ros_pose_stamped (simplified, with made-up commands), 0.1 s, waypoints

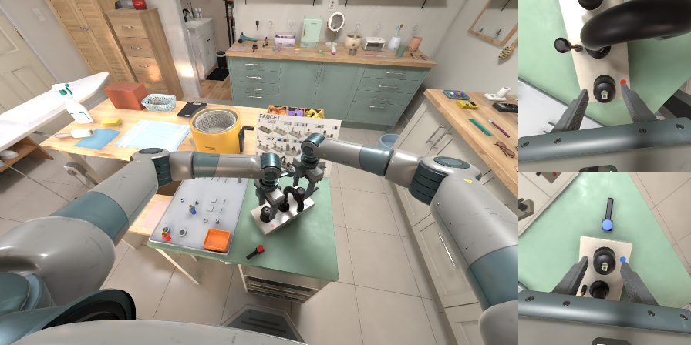R 662 -86 95, -1 0 -100, -73 -68 0, 68. L 533 52 95, 0 0 -100, -73 -68 0, 68. Base. Head 10 48. Camera 135 14 776, 66 12 -75, 17 -98 0
right_pose: {position: {x: 0.6618, y: -0.0858, z: 0.0953}, orientation: {x: 0.917, y: -0.400, z: -0.003, w: 0.001}}
right_gripper: {position: 0.0680}
left_pose: {position: {x: 0.5332, y: 0.0522, z: 0.0954}, orientation: {x: -0.917, y: 0.399, z: 0.003, w: 0.001}}
left_gripper: {position: 0.0680}
base: {forward: 0.0000, left: 0.0000, turn_left: 0.000}
head: {pan: 0.175, tilt: 0.838}

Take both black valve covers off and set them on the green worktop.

right_pose: {position: {x: 0.6623, y: -0.0861, z: 0.0813}, orientation: {x: 0.916, y: -0.401, z: -0.001, w: -0.002}}
left_pose: {position: {x: 0.5335, y: 0.0516, z: 0.0812}, orientation: {x: -0.917, y: 0.399, z: 0.000, w: 0.002}}
base: {forward: 0.0002, left: 0.0001, turn_left: -0.001}
